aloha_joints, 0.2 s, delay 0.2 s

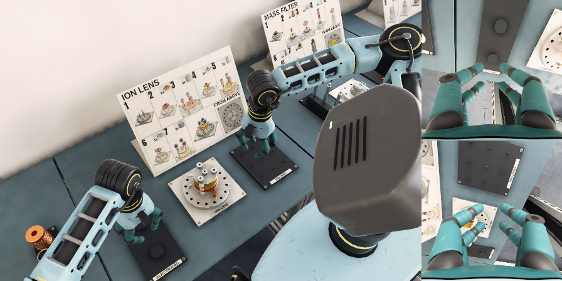R joints 119 43 -116 117 -74 76 52, 411 -141 177, 1 0 -100, -97 -26 -1, 26, tips 19 -21 131, 19 21 131, -19 21 131, -19 -21 131. L joints 85 67 -81 125 -89 95 -20, 390 238 164, 0 0 -100, 22 -98 0, 25, tips 19 21 131, 19 -21 131, -19 -20 131, -19 20 131. Torso joints 731. Base. Camera 11 264 892, 54 -34 -77, -57 -82 -4
[1.477, 1.177, -1.413, 2.186, -1.561, 1.650, -0.342, 0.23, 0.019, 0.021, 0.131, 0.019, -0.021, 0.131, -0.019, -0.020, 0.131, -0.019, 0.020, 0.131, 2.080, 0.754, -2.032, 2.045, -1.291, 1.319, 0.913, 0.23, 0.019, -0.021, 0.131, 0.019, 0.021, 0.131, -0.019, 0.021, 0.131, -0.019, -0.021, 0.131, 0.731, 0.000, 0.000, 0.000]

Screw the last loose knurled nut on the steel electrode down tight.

[1.478, 1.175, -1.413, 2.184, -1.562, 1.651, -0.342, 0.23, 0.019, 0.021, 0.131, 0.019, -0.021, 0.131, -0.019, -0.021, 0.131, -0.019, 0.020, 0.131, 2.110, 0.841, -2.034, 2.102, -1.290, 1.361, 0.806, 0.23, 0.019, -0.021, 0.131, 0.019, 0.022, 0.131, -0.019, 0.021, 0.131, -0.019, -0.021, 0.131, 0.731, 0.000, 0.000, 0.000]
